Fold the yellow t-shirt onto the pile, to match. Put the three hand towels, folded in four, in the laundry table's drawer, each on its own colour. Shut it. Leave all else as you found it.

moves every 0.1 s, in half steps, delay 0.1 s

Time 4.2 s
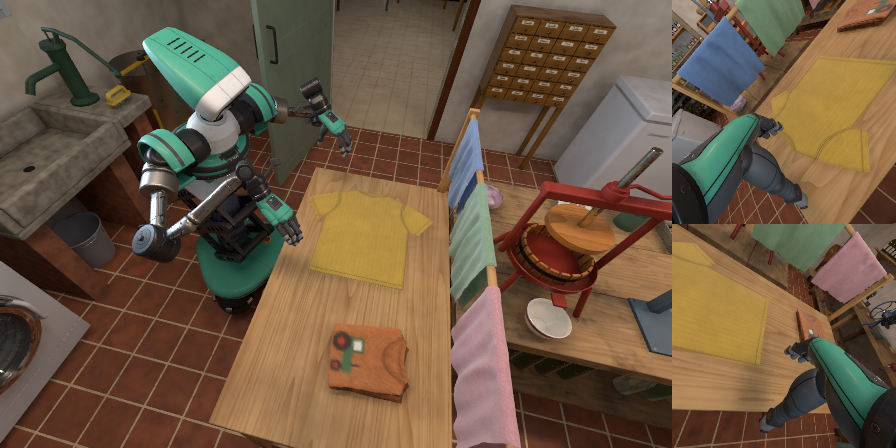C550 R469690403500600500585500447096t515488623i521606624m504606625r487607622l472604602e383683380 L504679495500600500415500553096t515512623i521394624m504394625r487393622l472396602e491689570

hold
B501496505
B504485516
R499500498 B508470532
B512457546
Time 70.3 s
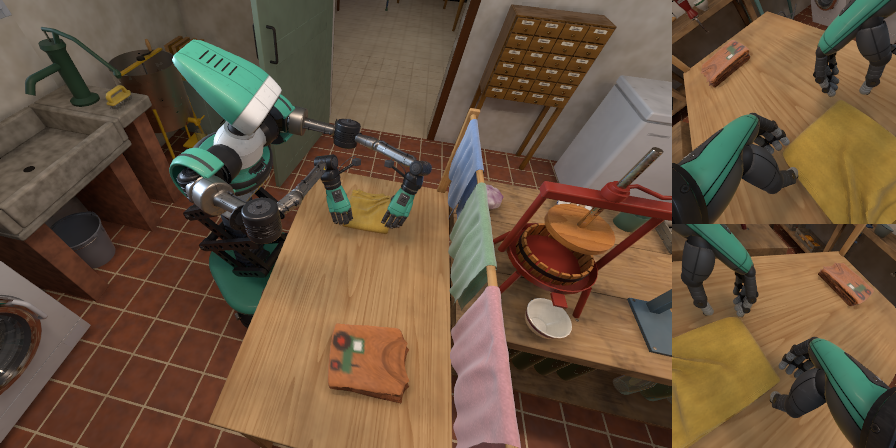C550 R519715445514595528535522409036t515521624i521573625m504572625r488573622l473575609e460657383 L558715443488596526541480589036t515479624i521427625m504428625r488427622l473426609e518671507

R511520491504530499500 L486522476506500501500
R509516493504530499500 L488520482507498499500
R506512495502530499500 L492514483
R503506498502520499500 L495506491
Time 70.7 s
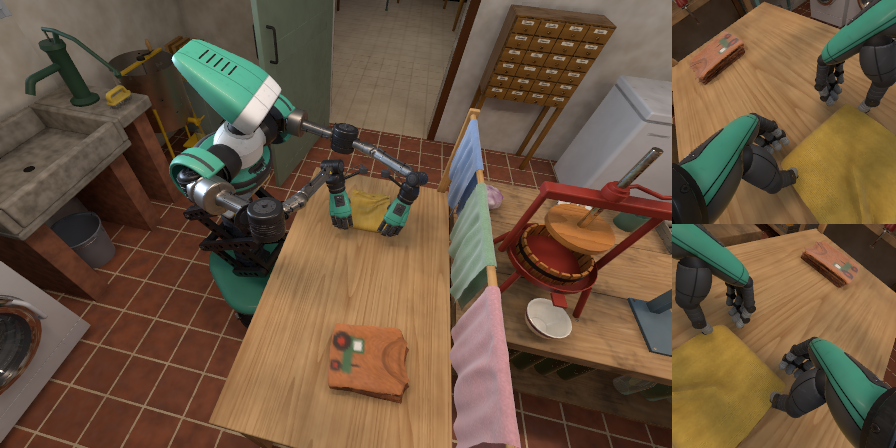C550 R522721443521594527511525404036t515521624i521573625m504572625r488573622l473575609e462659386 L555721437488594532540475588036t515479624i521427625m504428625r488427622l473426609e515672500

L498502497502500499500
hold
hold
R501506502 L498504501
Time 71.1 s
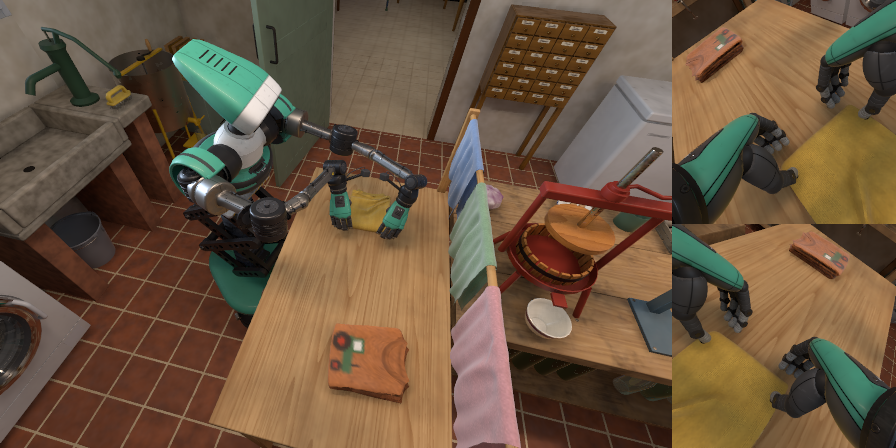C550 R523721443523594526503526403036t515521624i521573625m504572625r488573622l473575609e463660387 L554722436489594533540474588036t515479624i521427625m504428625r488427622l473426609e515672499

R504512502 L500510503
R504518502 L499518506
R504518502 L498518507
R504520502 L497520505
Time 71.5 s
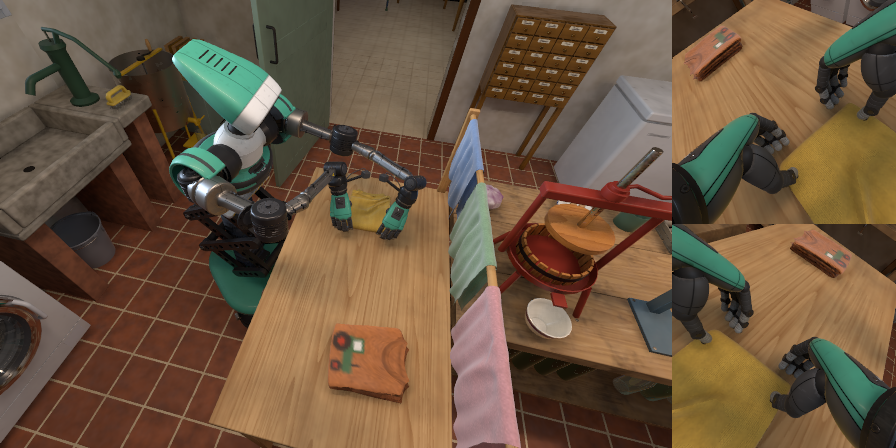C550 R523724443523594526503526403036t515521624i521573625m504572625r488573622l473575609e463662387 L555724437489594533540474588036t515479624i521427625m504428625r488427622l473426609e515673500

R504518502 L497520505
R502516503 L498518504
R501512502 L500512503
R501506502 L498506501
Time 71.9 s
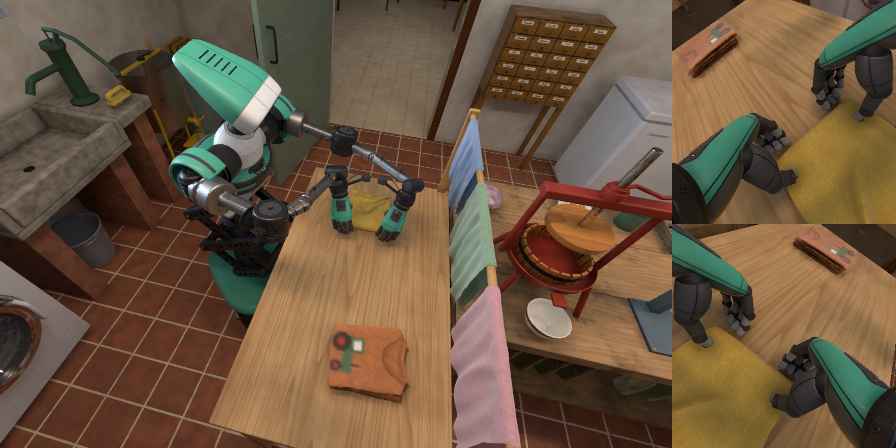C550 R524727443523594526503526403036t515521624i521573625m504572625r488573622l473575609e464664388 L554728438489594533540474588036t515479624i521427625m504428625r488427622l473426609e516676502

hold
Rr500501500 L500504503
hold
Rt500503500i500498500m500497500r500498500l500497500 Lt500497500i500502500m500503500r500502500l500502500
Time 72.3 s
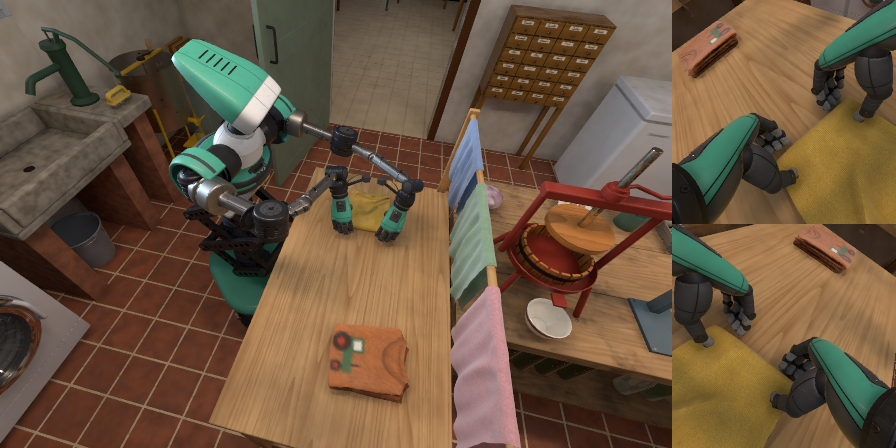C550 R524728443523594526503526403036t515521624i521573625m504572625r488572621l473575609e464664388 L554728438489594532540474588036t515479624i521427625m504428625r488428621l473426609e516676502

R500502503t500505500i500496500m500495500r500496500l500495500 L501504504t500495500i500504500m500505500r500504500l500504500
R501504504i500496500m500495500l500495500 L503506507i500504500
R501504507t500504500i500496500m500495500r500496500l500495500 L503504510t500496500i500504500m500505500r500504500l500504500
R502504509t500503500i500496500m500495500r500496501l500495500 L503504510t500496500i500504500m500505500r500504501l500505500
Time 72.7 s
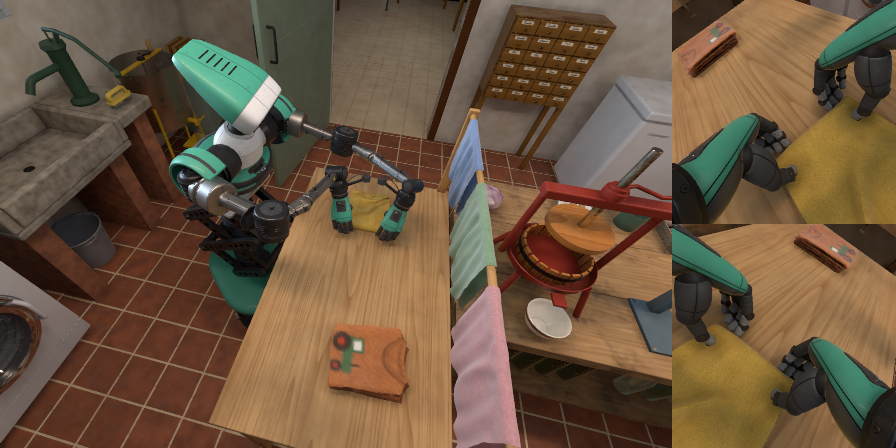C550 R524728444523594526503526403028t515525624i521569625m504568625r488569621l473570609e464664388 L554728438489594532540474588028t515475624i521431625m504432625r488432621l473429609e516676503

R502504512t500503500i500496500m500495500r500496501l500495500 L503504510i500504500l500505500
R502504512t500504500i500496500m500495500r500496501l500495500 L503506510t500497500i500504500m500505500r500504501l500505500
R500504510t500504500i500496500m500495500r500496500l500495500 L503506510t500496500i500504500m500505500r500504500l500506500
R501504507t500504500i500495500m500495500r499496500l500495500 L503506507i500505500m500505500r499504500l500506500
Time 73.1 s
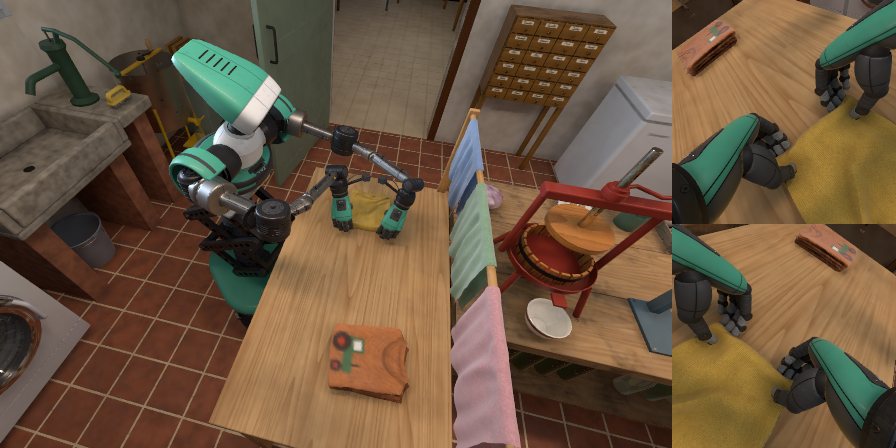C550 R524729446523594526503526403019t515529624i521564625m504562625r488562621l472564609e465665390 L555729440489594532540474588019t515471624i521436625m504438625r488438621l472435609e516677504

Rt500504500i500495500m500495500r499496500l500495500 Lt499496500i500505500m500505500r499504500l500506500
Rt500505500i500495500m500495500r500496500l500495500 Lt499495500i500505500m500505500r500504501l500506500
Rt500505500i500495500m500495500r500496500l500495500 Lt499494500i500506500m500505500r500504501l500506500
Rt500506500i500494500m500494500r500496500l500495500 Lt499493500i500506500m500505500r500505500l500506500
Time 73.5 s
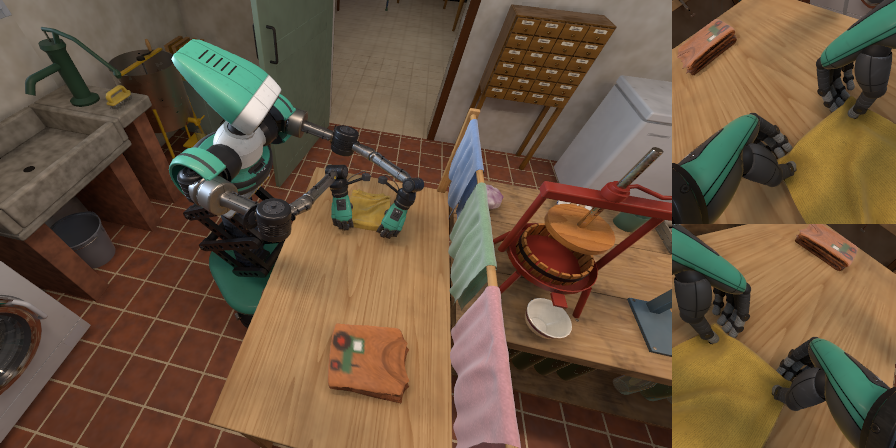C550 R525729446523594526503526403011t515531625i521560626m504556626r487557621l472557609e466665390 L555729440489594533540474588012t516469625i521440626m504443625r488443622l472443610e516677504

Rt499507499i500494499m500494499r500496500l500495500 Lt499493500i500507500m500506500r500505500l500506500
Rt499504499i500493499m500493499r500496500l500495500 Lt499495499i500508499m500506499r500506500l500505500
Rt500503499i500493499m500493499r500495500l501495500 Lt499497498i500509498m500507499r500505500
Ri500493499r500495500 Lt499494498m500505499r500504500
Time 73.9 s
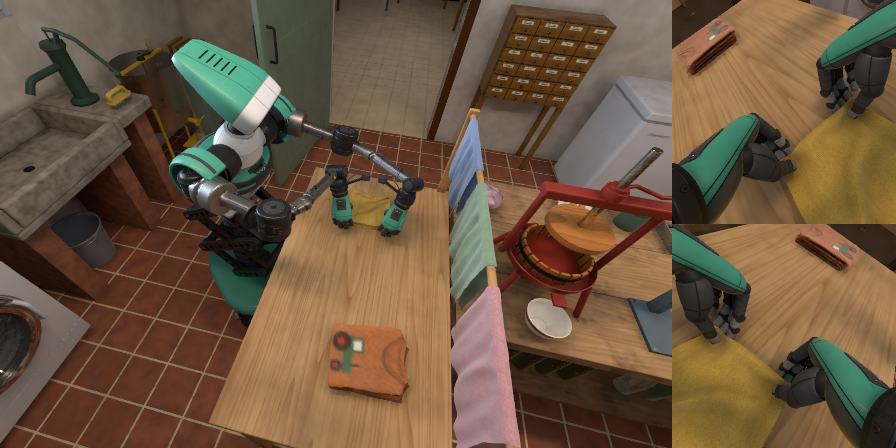C550 R525729446524594526503526403007t515532625i521556626m504553627r487553621l472552609e466665390 L555729440489594533540474588006t516467626i521445627m504447626r487449622l472449610e516677504

Ri500493499r500496500 Lt499487497i499505498m501503498
Rt500508498i499497499 Lt500482496i499505498
Rt500514497i499495498m501495497 Lt500481495i499506498m501503498
Rt501518496i499494498m501494497
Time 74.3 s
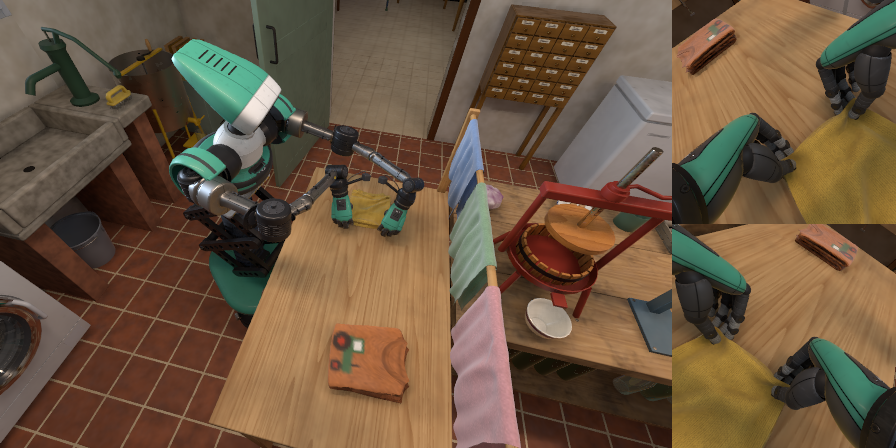C550 R525729446524594526503526403006t515530626i522551626m504550627r487548621l473549609e466665390 L555729440489594533540474588004t516467626i521447626m504448626r487452622l472451610e516677504

Rt501518495
Rt501518495 Li499508497
Rt501519495i499493498m500493497 Lt500484495m500505497
R500496503498500501500t502527491i499488495m501491495 L501498504498500501500t501475491i498513495m500508496
R499488506496500501500t503537484i498482492m501488493 L502490506496500501500t503465484i498518491m501510494
R501482507491500502500t504537483i498481491m501487493e508482517 L503482507493500501500t503464483i498519491
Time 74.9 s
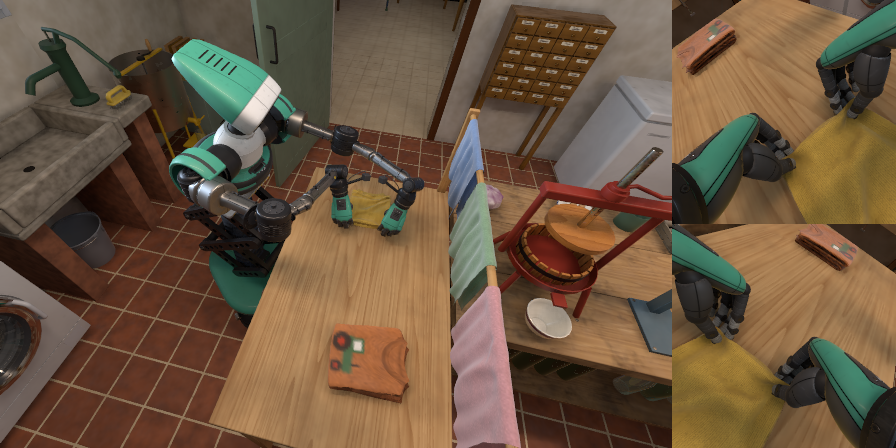C550 R525729446524594526503526403004t516532626i521552626m504551627r487548622l473549609e466665390 L555729441488594533540474588002t516465625i521447626m504447626r487452622l472451610e516677505

R502476509491500502500e509480518 L503476510491500502500m501511494
R502472509491500502500e509480521 L502472509490500503500
R500468510490500503500 L502470509490500503500
R500466510490500503500m496487493 L502466509488500502500
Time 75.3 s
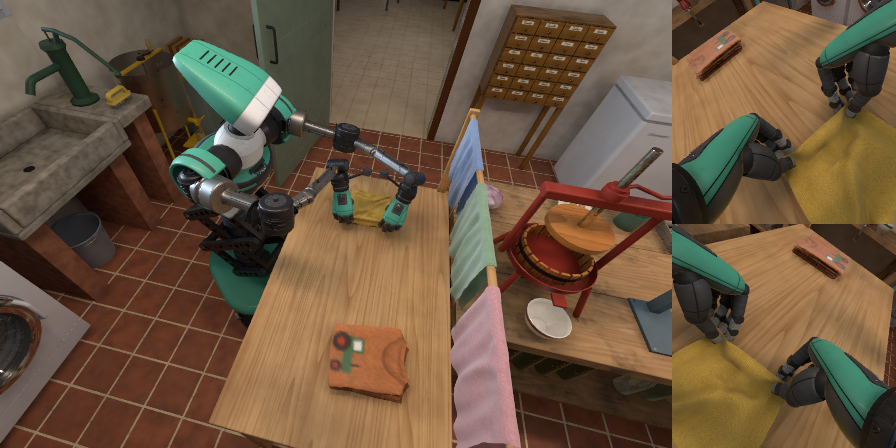C550 R525724448522595520503520402003t517533625i520551626m509551627r487548622l473549609e467661394 L556725442487595527540480589001t517463625i524447626m503447626r487452622l472451610e518677510

R502466512488500502500 L500466510488500502500m502511495
R503464510488500502500 L502466512490500503500e507488525
R502464512490500503500 L502464509490500503500
R500462510490500503500e503470523 L502464509490500503500
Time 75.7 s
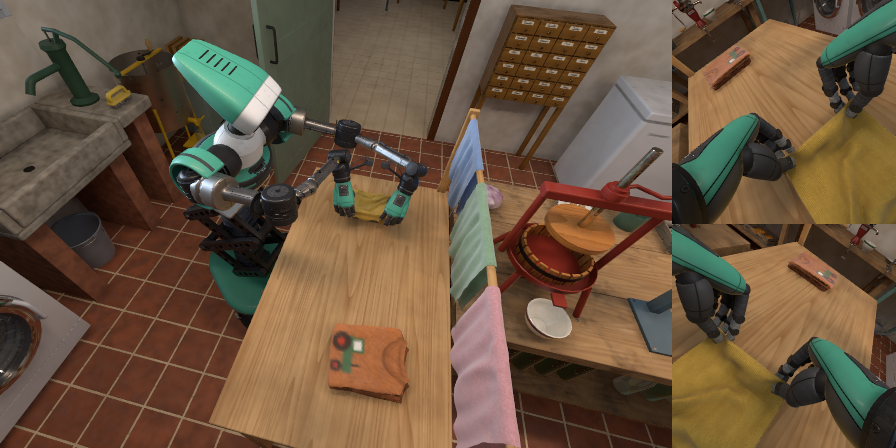C550 R525718449521597514502513401003t517534625i520552626m509551628r487548622l473549609e469658399 L556719443486597520540487591001t517463625i524447626m503447626r487452622l472451610e519675515

R500460510488500502500e502466524 L500460510490500503500
R502458509488500502500e502470524 L500458513490500503500
R502458509491498502500e502472524 L502458512491498502500
R500456510491498502500i499480491 L502458512491498502500
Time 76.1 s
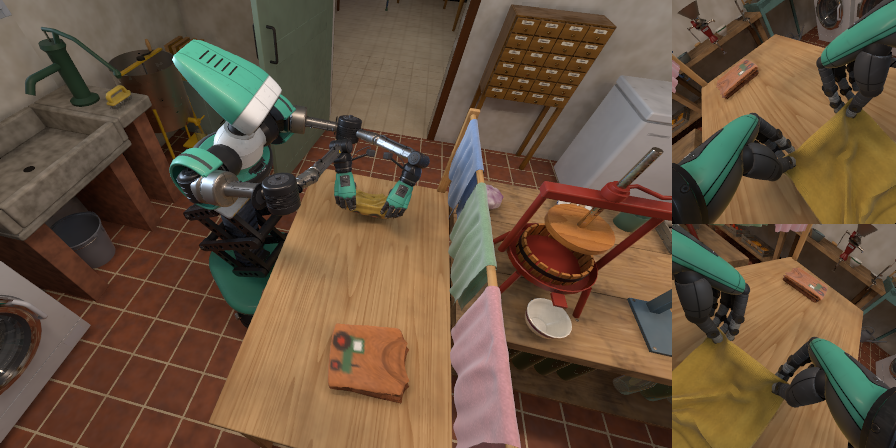C550 R525711451519598506502506400003t517534625i520552626m509552628r487548622l473549609e470652404 L556711445484598513540494591001t518463625i524447626m503447627r487452622l472451610e520673519

R502452509491498502500 L503454510490498503500
R500454510490498503500 L502454512490498503500
R501454507490498503500 L502452509491498502500
R499454506490498500500 L502454509491498502500
